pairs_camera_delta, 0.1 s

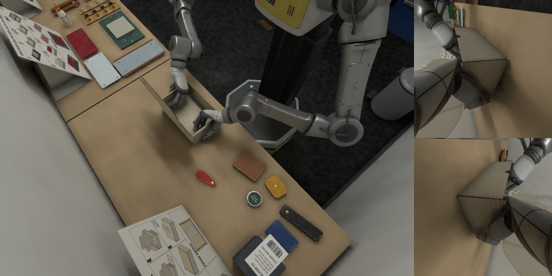R -160 -163 982, -59 65 48, 59 75 -29, 11, tips 16 36 134, 25 63 134, 7 63 134, -11 62 131. L -24 -18 915, -50 75 44, 64 66 -39, 10, tips 15 -31 134, 25 -57 135, 7 -57 136, -11 -56 131. Base. Camera 1654, -5 -40 -91

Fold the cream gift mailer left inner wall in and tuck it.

R: position x=-1 y=-10 z=-22 rotation rx=-0.8 ry=-0.7 rz=+0.1 grip=+17 thumb thumb_x=-2 thumb_y=-10 thumb_z=+0 index index_x=+0 index_y=+11 index_z=+1 middle middle_x=+0 middle_y=+10 middle_z=+1 ring ring_x=+0 ring_y=+12 ring_z=+0 | L: position x=-1 y=-9 z=-22 rotation rx=-0.7 ry=-0.9 rz=+0.4 grip=+16 thumb thumb_x=-1 thumb_y=+7 thumb_z=-1 index index_x=+1 index_y=-15 index_z=+0 middle middle_x=+0 middle_y=-9 middle_z=+0 ring ring_x=+0 ring_y=-11 ring_z=+0 | base forward=+0 left=+0 turn_left=+0.0
